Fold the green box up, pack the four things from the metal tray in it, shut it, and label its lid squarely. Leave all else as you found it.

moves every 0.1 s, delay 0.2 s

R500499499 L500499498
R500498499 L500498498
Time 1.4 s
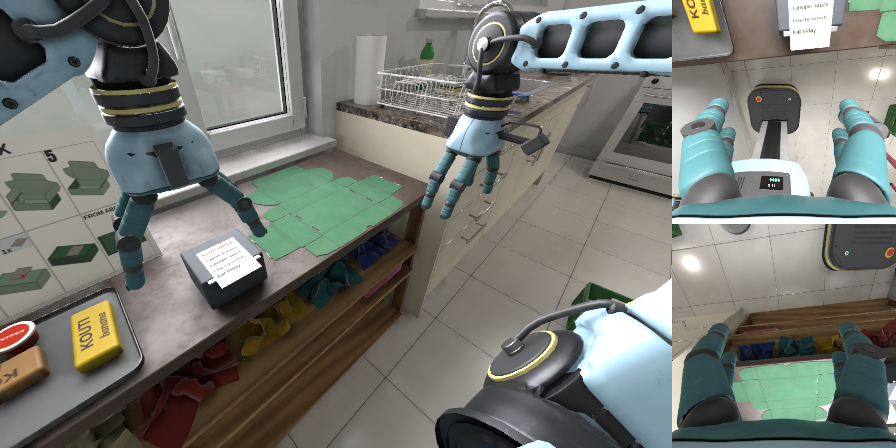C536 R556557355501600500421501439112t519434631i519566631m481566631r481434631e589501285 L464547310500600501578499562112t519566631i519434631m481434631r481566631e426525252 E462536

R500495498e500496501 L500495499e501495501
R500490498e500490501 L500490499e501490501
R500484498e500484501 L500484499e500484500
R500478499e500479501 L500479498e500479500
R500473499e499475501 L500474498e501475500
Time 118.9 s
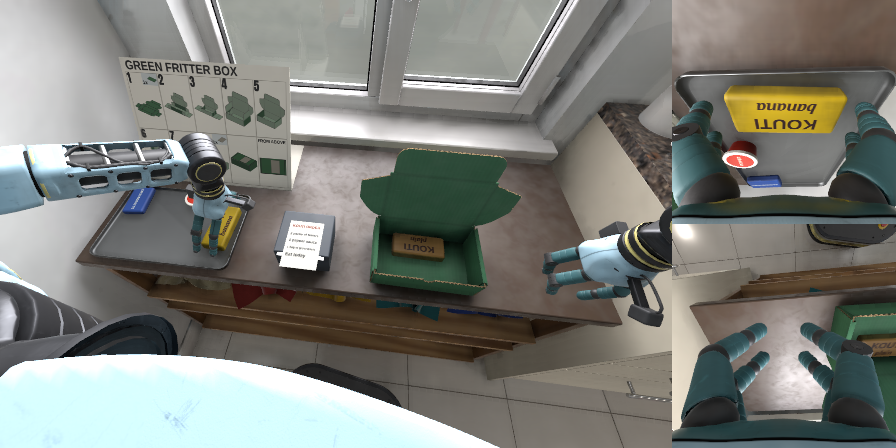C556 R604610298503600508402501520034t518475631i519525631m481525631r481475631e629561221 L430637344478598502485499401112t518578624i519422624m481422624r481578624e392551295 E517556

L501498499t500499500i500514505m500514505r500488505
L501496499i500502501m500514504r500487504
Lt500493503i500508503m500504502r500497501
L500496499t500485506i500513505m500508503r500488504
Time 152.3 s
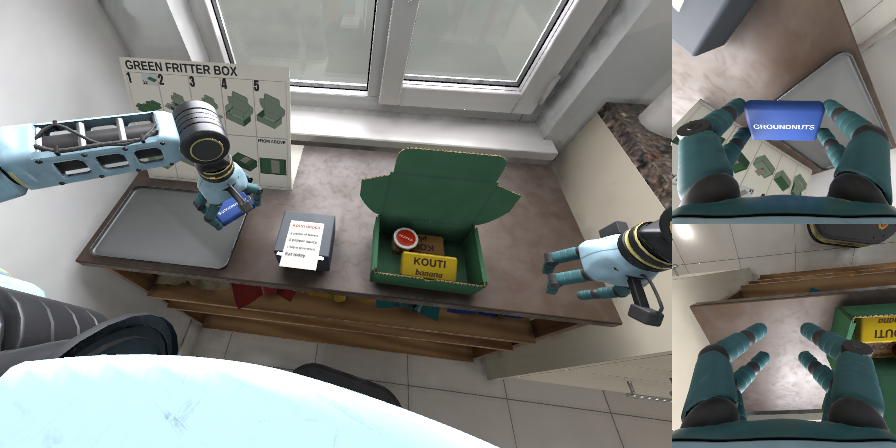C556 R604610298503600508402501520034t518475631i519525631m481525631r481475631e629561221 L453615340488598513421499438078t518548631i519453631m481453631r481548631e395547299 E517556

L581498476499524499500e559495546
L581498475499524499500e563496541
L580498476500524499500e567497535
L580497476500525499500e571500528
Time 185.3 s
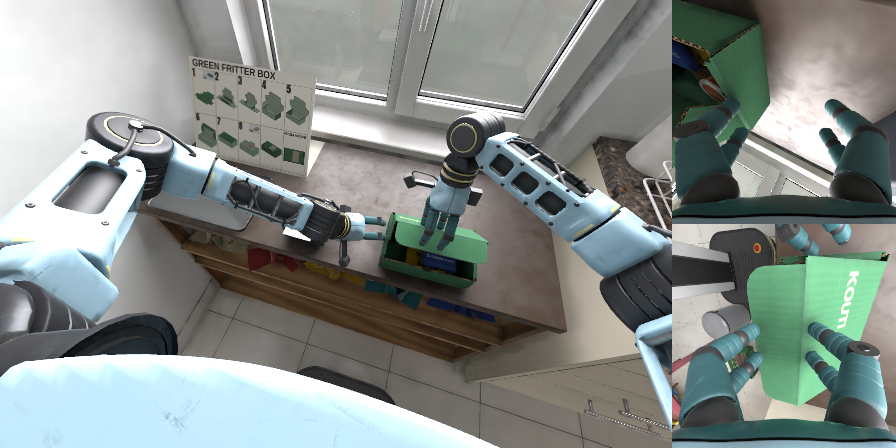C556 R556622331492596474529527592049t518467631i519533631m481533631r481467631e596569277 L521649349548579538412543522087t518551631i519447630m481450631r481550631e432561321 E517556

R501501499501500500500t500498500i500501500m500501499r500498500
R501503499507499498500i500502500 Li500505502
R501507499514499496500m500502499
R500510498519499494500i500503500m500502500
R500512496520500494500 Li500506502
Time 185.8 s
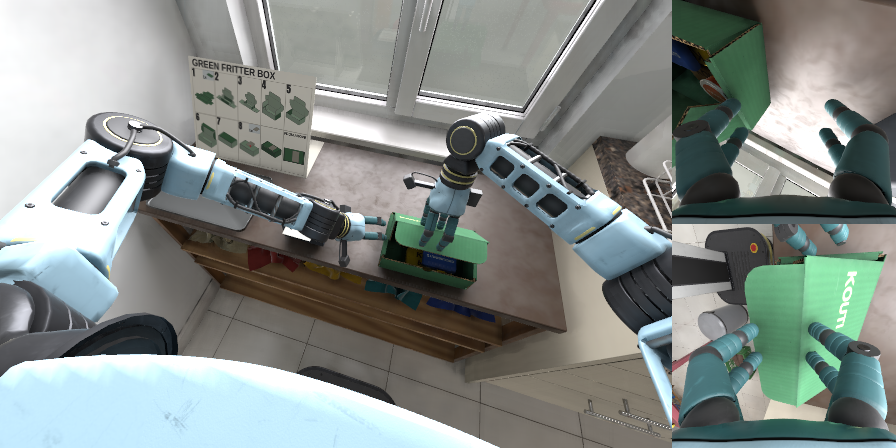C556 R556623331494598481529520594052t518466631i519534631m481534630r481466631e598570275 L522648349549579538413543522087t518551631i519447631m481450631r481550631e432561321 E517556

R500517498516500495500 Li500506501
R501521502511500497500t501499500 Li500506501
R503522508 Li500507501
R504521510501500500500
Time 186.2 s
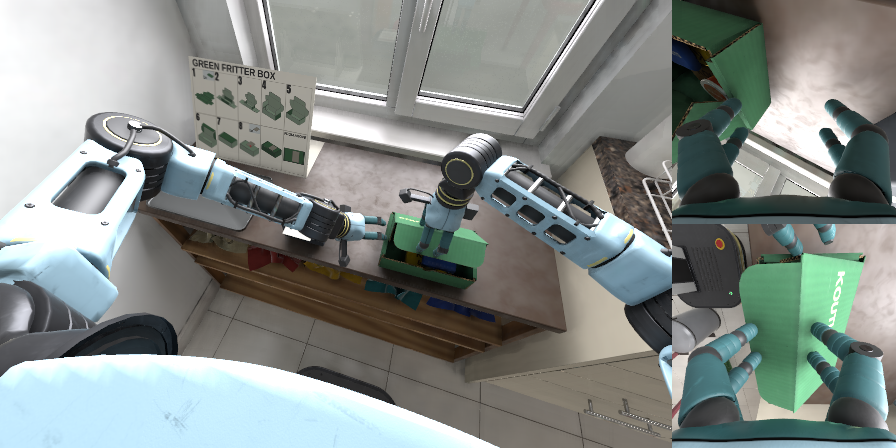C556 R556628332501600501529499596056t518464631i519536631m481535631r481464631e603573271 L522648349549579538413543522086t518551631i519448631m481450631r481550631e432561321 E517556

R505519511t500502501m500500501
R505518510500500500500t500504500i500496500m500496500r500505500
R503519505506500498500t500508499i500491499m500491499r500512499 Li500507501
R501519499511500497500m500491499
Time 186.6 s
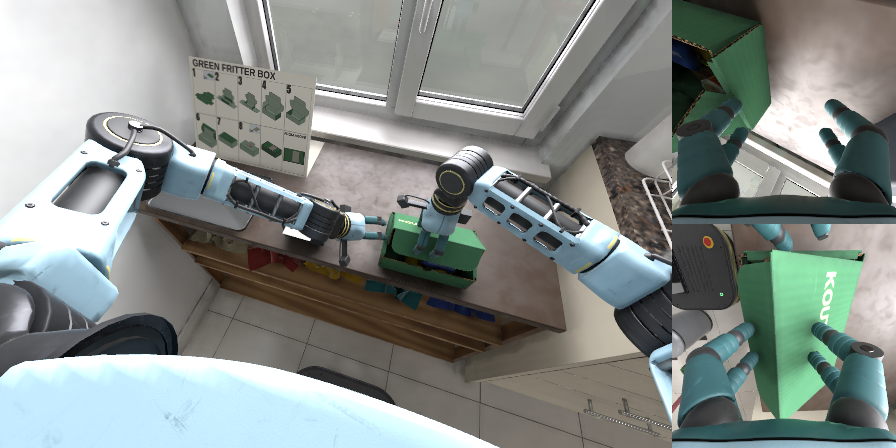C556 R557634335501600502529498596059t519461631i519537631m481536631r481462631e602574271 L522648349549579538413543522086t518551631i519448631m481450631r481550631e432561321 E517556

R499517492510500498500i500494500m500494500
R498514489504500500500r500509499 Li500508501
R497511487497500501500
R498508487491500502500t499506500i500492499m500492499r500510499e498500502
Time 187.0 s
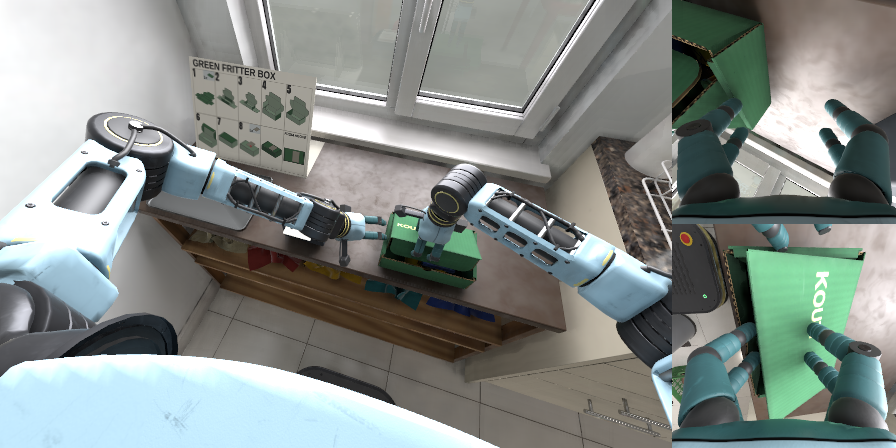C556 R557639334503599513529487595051t519466631i519533631m481532630r481466631e603577268 L522648349549579538413544522086t518551631i519448631m481450631r481550631e432561321 E517556

R499509493486500504500t499504500i500493499m500493499r500507499
R501510500483500505500m500494500r500504500
R501507503486500504500t500495501i500506501m500507501r500492501 Li500509501
Ri500508501m500510501r500492501
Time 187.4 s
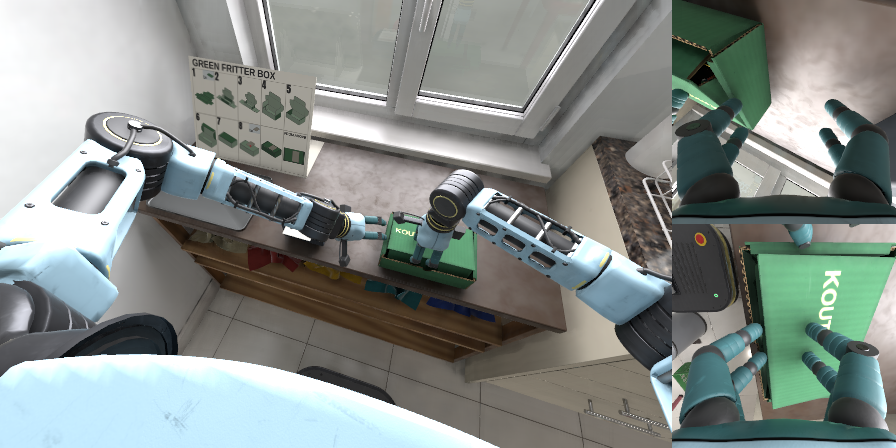C556 R557642331500600500529500596043t518470630i519529630m481528630r481472630e601578269 L522648349549579538413544522086t518551631i519449631m481450631r481550631e432561321 E517556

Ri500510501m500512501
Ri500509501m500510501r500497500
Ri500508501
Ri500507501
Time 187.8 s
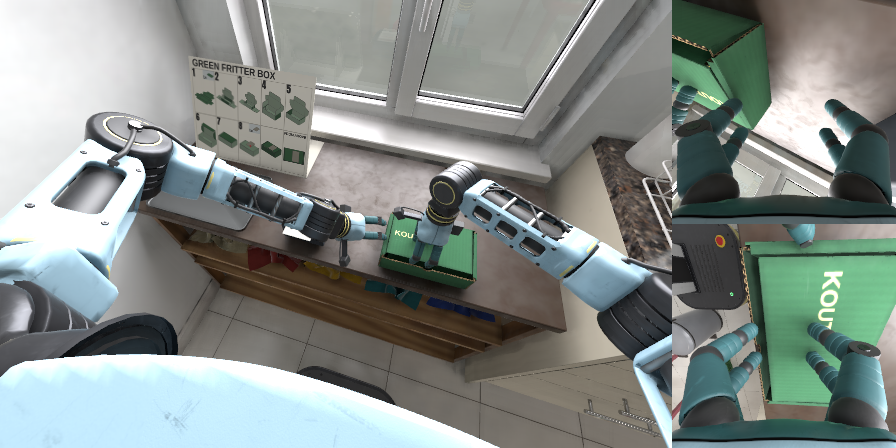C556 R556643332498600493529507596052t518465631i519534631m481535631r481465631e599577271 L522648349549579538413544522085t518551631i519449631m481450631r481550631e432561321 E517556

R504493501500496501500t500503500i500497500m500497500r500504500 L495494498501498501500t500499500i500506501m500503500r500497500
R510479502500487501500t500506499i500490499m500489499r500510499 L488477495501495498500t500494500i500512501m500510501r500489501
R517471503501477501500t500510498i500483497m500483497r500515497 L478468490501489493500t500489500i500517500m500517500r500483500
R523476503502469500500t500513497i500478495m500479495r500519495 L468472483501482487500t500485500i500520499m500522499r500478499
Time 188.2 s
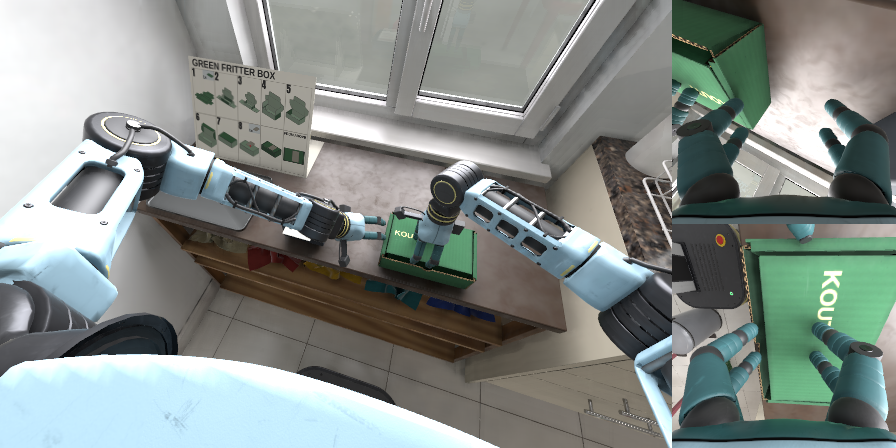C556 R557641332498600493524507597050t518468631i519534631m481535631r481468631e599576271 L520646348548578539412544520079t518549631i519454632m481452631r481548631e429560320 E517556

R526487503502464500500t500501500i500499500m500499500r500500501 L460482478500476482500t500497499i500501499m500501499r500499499e448518471
R528494504501462500500t500496501i500507502m500506502r500493502 L457488477500473479500t500496500i500501500m500502500r500499500e450522465
R529497505501461501500t500496502i500509503m500507503r500492503 L457491478501472478500t500495500i500504500m500504500r500496500e455519464
R529498505501461501500t500499501m500503501 L457493478501471478500t500489500i500505500m500505500r500495500
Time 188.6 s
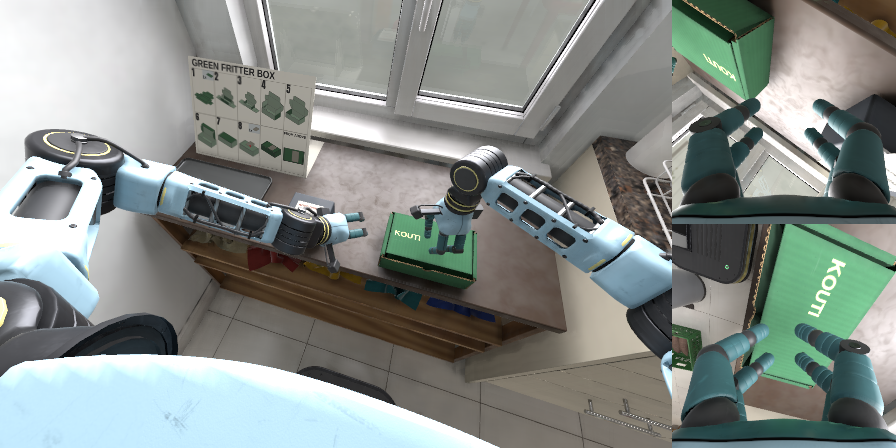C556 R566635334500600495484505599033t518474630i519523630m481524630r481477630e604572269 L508638342550569551419559499058t518539631i519465631m481464631r481536631e413564312 E517556

R529498505501461501500t500501500i500497500m500497500r500503500 L458496480501471478500t500488500i500505500m500506500r500494500
R529498504502461500500t500506499i500489498m500490498r500511498 L458500481501471478500t500495500i500505500m500505500r500495500
R528497504502461500500t500502500i500497500m500498500r500503500 L459506485501472478500t500495500i500505500m500505500r500495500
R528497505502461500500t500506499i500492498m500492498r500508498 L459512488501472478500t500496500i500506500m500505500r500495500
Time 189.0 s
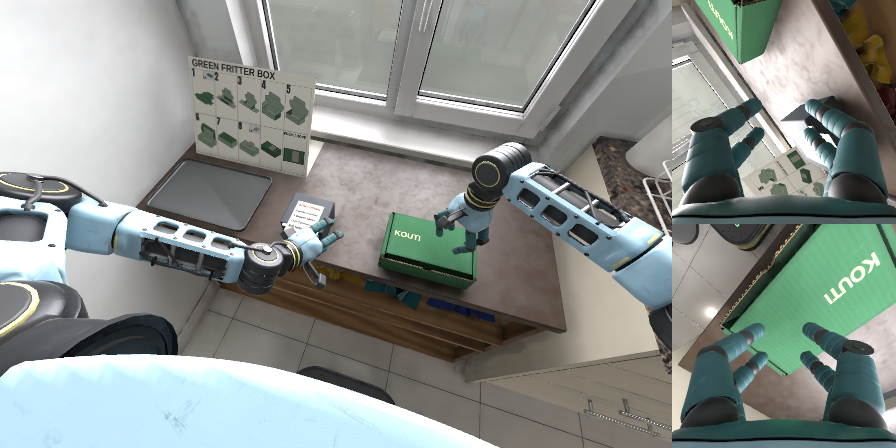C556 R574634336501600496446504584037t518473631i519526631m481526631r481474631e607570268 L495636336547558566438575478042t518528631i519470631m481470631r481530631e403568302 E517556

R529496505501461500500t500500501i500500501m500500501r500500501e507490497 L460517491501472478500t500495500i500506500m500506500r500495500
R529497505501460501500t500504500i500493499m500493499r500507499 L460520492500472478500t500499500i500502500m500502500r500498500
R524497503501467501500t500501501i500501501m500501501r500499501 L468518493500477482500t500495499i500508498m500508498r500492498
R515498501501480500500t500505499i500494499m500494499r500505499 L481511495t500499500i500501500m500501500r500499500
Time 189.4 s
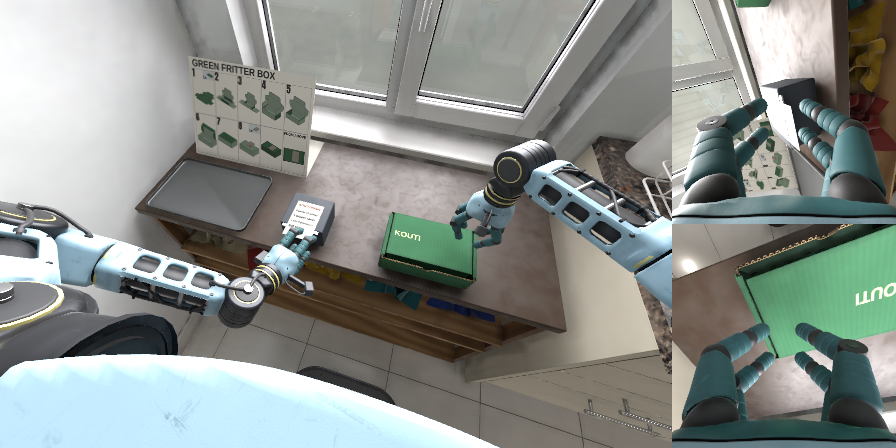C556 R585633338501600498411502545026t518477631i519519630m481520630r481481630e610567266 L479641332534546582474588461031t518523631i519476631m481476631r481524631e397574293 E517556

Rt500501500i500503501m500502501r500497501 L492504497501493496500t500495499i500507498m500507498r500494498
Lt500501500i500499500m500500501r500500501
Rt500498501r500496501 Lt500501500
L500500500500500500500m500498501
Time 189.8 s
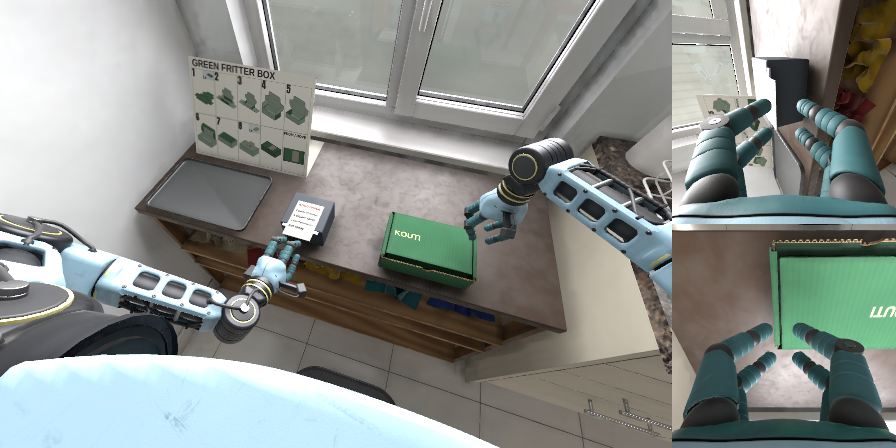C556 R588633339501600499404501529022t518480631i519519631m481519631r481482631e611566265 L473644331528543586487590459023t518520631i519481630m481480630r481520630e397576291 E517556

Rt500499500 Lr500501500
Rm500501500
hold
hold
hold
R501500499 L501500500
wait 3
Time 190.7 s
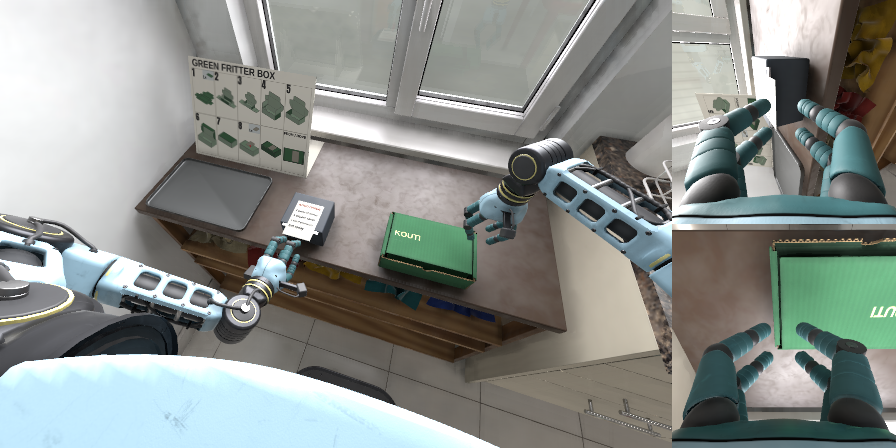C556 R588633339501600499404501529025t518479631i519520631m481521631r481479631e611566265 L474644332528543586487590459027t518522631i519479631m481479631r481522631e398577291 E517556

hold
L503500509e505499507
L507501520
L509502528
R500500500 L509502528
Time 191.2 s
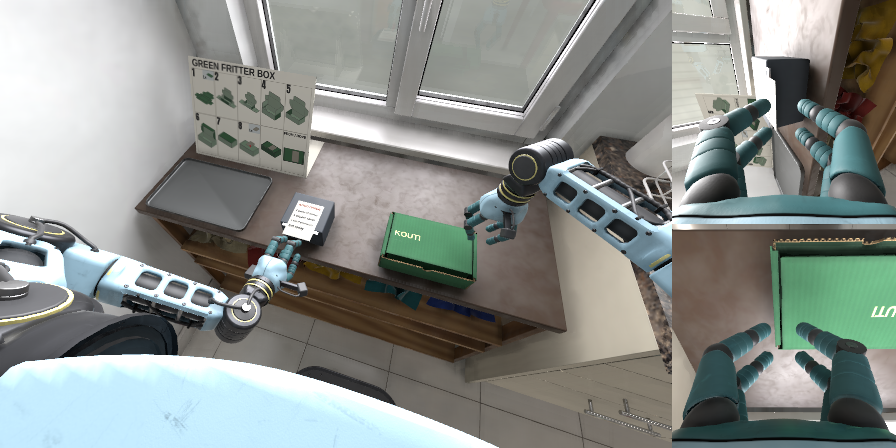C556 R588633339501600499404501529025t518479631i519520631m481521631r481479631e611566265 L474644334528543586487590459027t518522631i519479631m481479631r481522631e399576293 E517556

L507501519
hold
hold
Lt500496500i500504500m500505499r500496500
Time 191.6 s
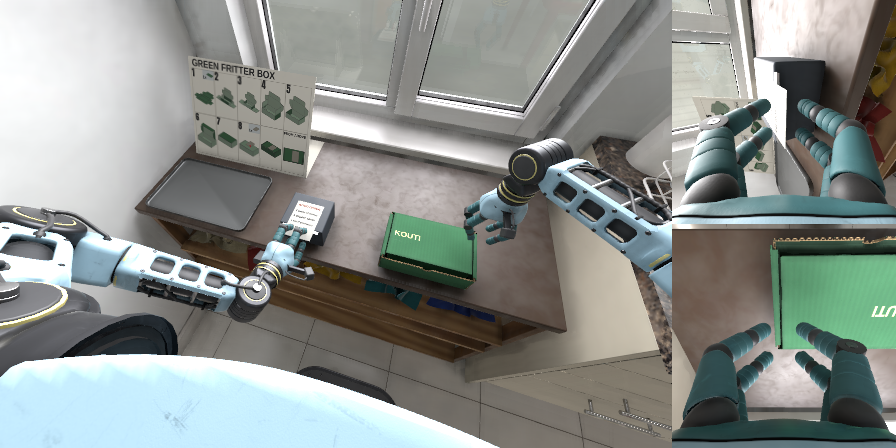C556 R588633339501600499404501529025t518479631i519520631m481521631r481479631e611566265 L477645342528543586487590459027t518522631i519479631m481479631r481522631e401577295 E517556

Lm500505499
Lt500496500m500505500r500496500
Lt500496500i500504500m500504500r500496500
Lt500499500i500502500m500502500
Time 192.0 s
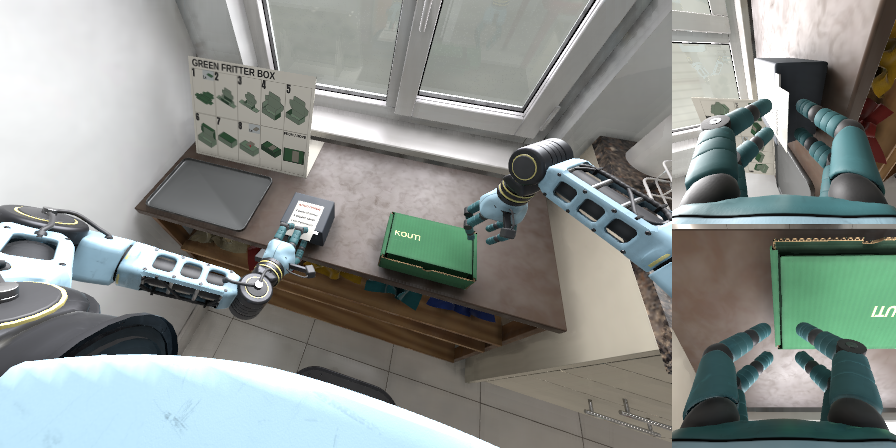C556 R588633339501600499404501529025t518479631i519520631m481521631r481479631e611566265 L477645342528543586487590459022t518519631i519481631m481481631r481519631e401577295 E517556

Lt500495499i500507498m500507498r500492498
Lt500499500i500501500m500502500r500498500
Lt500496499i500505498m500506498r500494498
Lt501500500i500500501m500501500r500499500
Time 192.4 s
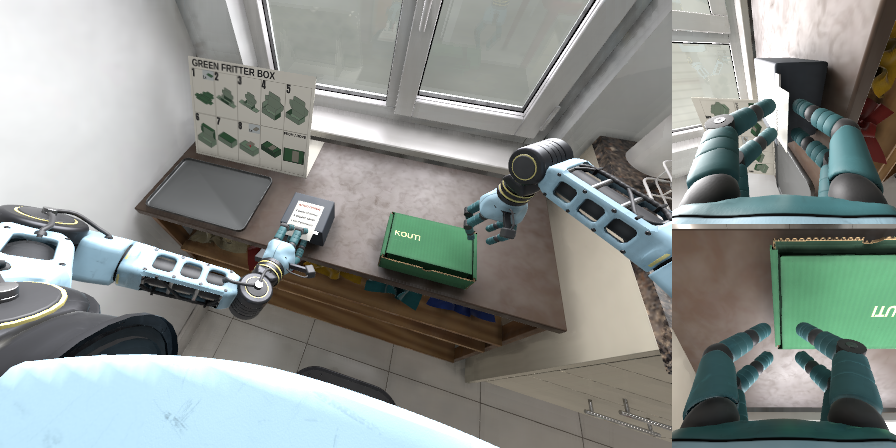C556 R588633339501600499404501529025t518479631i519520631m481521631r481479631e611566265 L477645342528543586487590459013t518515630i519486630m481487630r481514630e401577295 E517556

Lt500496499i500505499m500505498r500494498
Lt500497501i500501502m500502502r500498502
Li500502501
Lt500498501i500502501m500501502r500499502
Lt500496500i500504500m500504500r500496500
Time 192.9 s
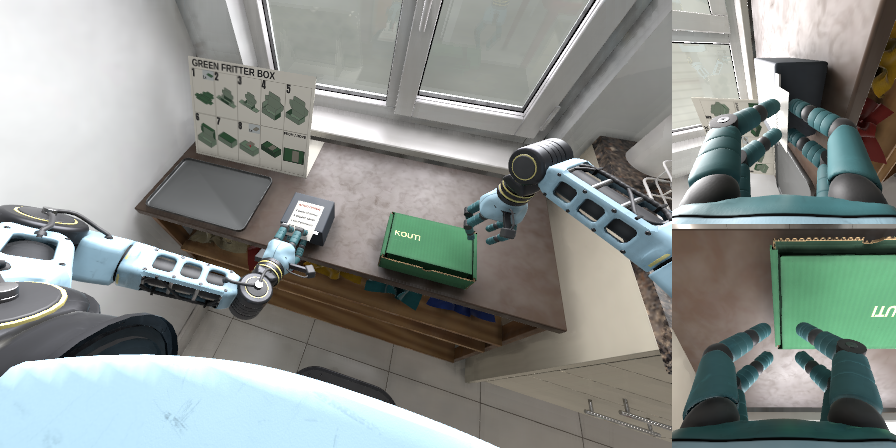C556 R588633339501600499404501529025t518479631i519520631m481521631r481479631e611566265 L477645342528543586487590459006t519511630i519489630m481491630r481509630e401577295 E517556

Lt500495500i500504500m500505500r500495500
Lt500495500i500504500m500501500
Lt500499500i500501500m500502499r500498499
Lt500497498i500506497m500508496r500493496
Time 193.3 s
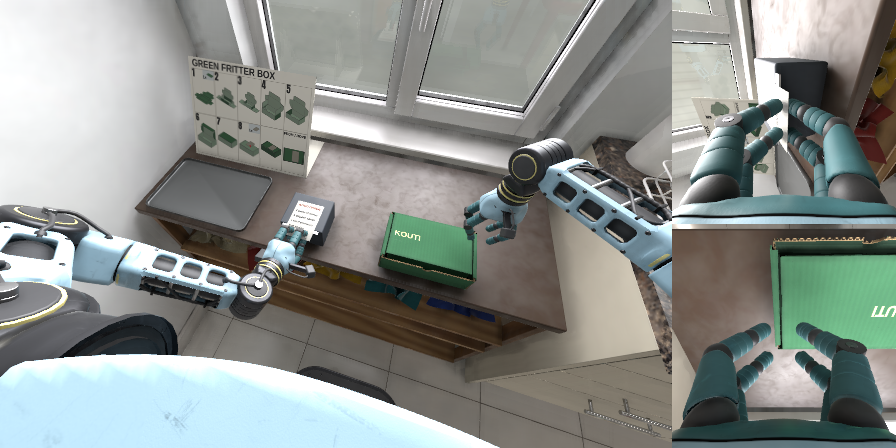C556 R588633339501600499404501529025t518479631i519520631m481521631r481479631e611566265 L477645342528543586487590459000t519508631i519491631m481492632r481507632e401577295 E517556

Lt500496497i500508496m500511495r500491495
Lm500510496r500492496
Lm500509496
Li500506497
